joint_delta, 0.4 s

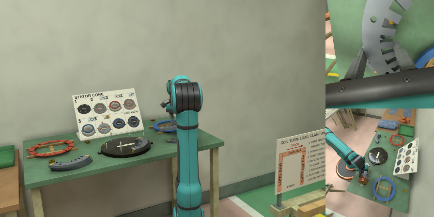R joints 30 -11 111 0 80 46, 475 -244 105, -1 0 -100, 97 24 -1, 51. Base. Camera -961 764 641, 82 -52 -24, -55 -84 -5

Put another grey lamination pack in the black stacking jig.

R387517482504498151490 B500500500
